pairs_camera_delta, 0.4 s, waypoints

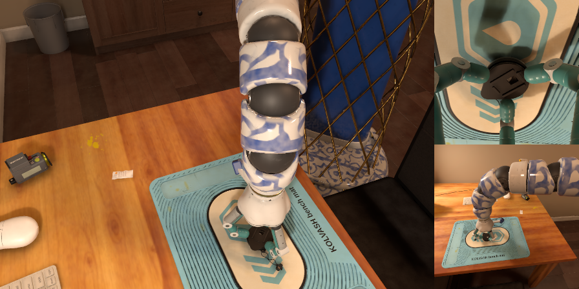R 83 177 745, 1 70 71, 100 1 -2, 42, tips 0 -29 133, 25 15 133, -25 16 133. Camera 671, -1 -70 -71

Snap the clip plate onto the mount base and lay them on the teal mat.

position x=+0 y=+0 z=+0 grip=+4 thumb thumb_x=+0 thumb_y=-3 thumb_z=+0 index index_x=+3 index_y=+1 index_z=+0 middle middle_x=-2 middle_y=+1 middle_z=+0
